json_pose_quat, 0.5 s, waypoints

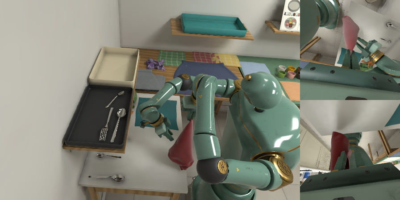R 459 -4 187, -60 3 -80, 9 -99 -10, 26. L 395 20 362, 7 -14 -99, 99 10 6, 2. Base. Camera 575 650 1028, 0 -74 -68, -100 -5 5
{"right": {"position": [0.459, -0.004, 0.187], "rotation": [0.035, -0.947, -0.060, 0.313], "gripper": 0.026}, "left": {"position": [0.395, 0.020, 0.362], "rotation": [0.073, 0.669, 0.739, -0.027], "gripper": 0.002}, "base": [0.000, 0.000, 0.000]}

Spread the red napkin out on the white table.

{"right": {"position": [0.437, -0.002, 0.165]}, "left": {"gripper": 0.003}}
